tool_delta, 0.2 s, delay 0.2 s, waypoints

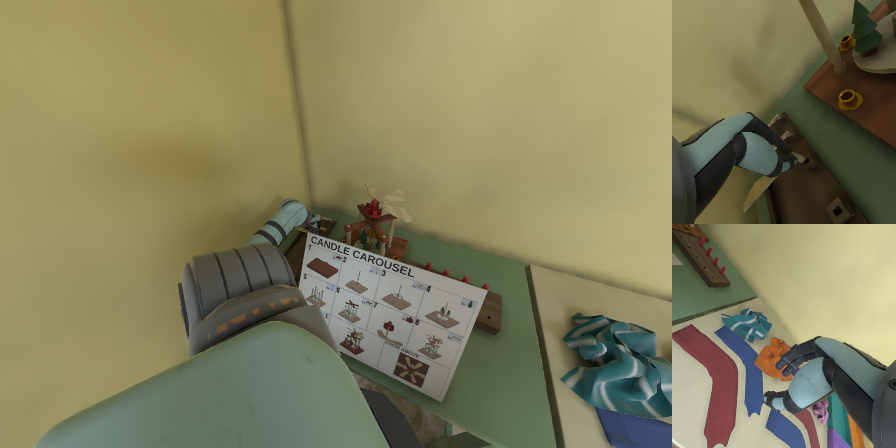R 613 343 -221, 9 100 2, 42 -5 91, 32, tips 13 17 104, 20 61 105, 6 62 105. L -98 612 622, 0 100 0, -42 0 -91, 0, tips 13 -34 104, 14 -47 105, 6 -38 53. Base. Head 61 41. Camera 677, -2 67 74, 100 4 0

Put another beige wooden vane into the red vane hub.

R500500500501500501501t500500500i500500500m500501501 L500499475500500500500t501490497i502510496m500500500 B500500500 E498500
